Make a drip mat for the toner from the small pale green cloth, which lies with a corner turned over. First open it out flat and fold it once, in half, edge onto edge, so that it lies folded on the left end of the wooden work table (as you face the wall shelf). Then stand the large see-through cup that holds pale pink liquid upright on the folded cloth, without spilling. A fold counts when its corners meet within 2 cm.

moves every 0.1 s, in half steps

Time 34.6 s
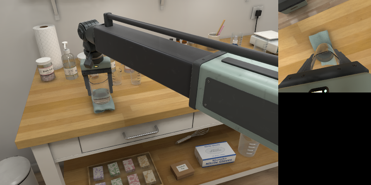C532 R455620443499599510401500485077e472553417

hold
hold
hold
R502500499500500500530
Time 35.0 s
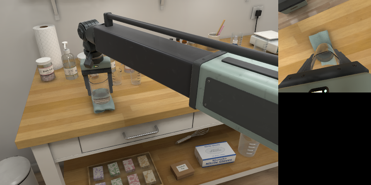C532 R455620443499599510401500485077e472553417

hold
R500500500
hold
hold
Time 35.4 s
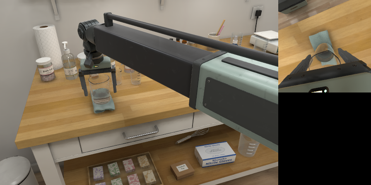C532 R455620443499599510401500485107e472553417

hold
hold
hold
hold
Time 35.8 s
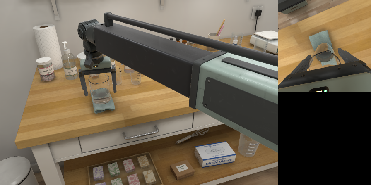C532 R455620443499599510401500485107e472553417

R500492500e502492499
R500478500e502478499
R500462500e502464499
R502448499e503456498
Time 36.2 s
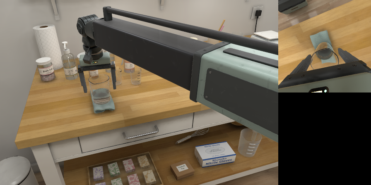C532 R455614443499599510401500485107e472549417

R500440500e502454496
R500440500e502454496
R500440500e500456497
R500440500e502456499
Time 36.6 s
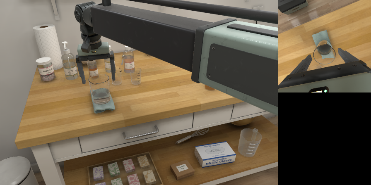C532 R456604443499599511401500485107e473539417

R500440500e502456499
R500442500e502456499
R500442500e502456499
R500444500e502456499
